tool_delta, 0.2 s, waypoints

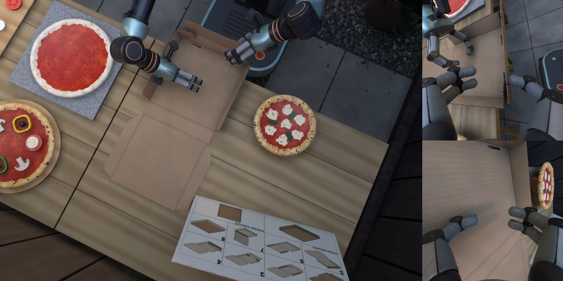R -60 1051 345, 68 72 -14, 59 -65 -48, 48, tips 0 -33 130, 12 33 132, -12 33 131. L 62 997 430, -70 71 -1, 46 45 77, 50, tips 0 34 130, 12 -33 132, -12 -33 132. Base. Camera 1086, 0 99 16, 100 0 0

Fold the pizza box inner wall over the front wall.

R499492508497501499510t500490502i500500500m500500500 L493482505496500494497t500497500i500500500m500500500 B500500500
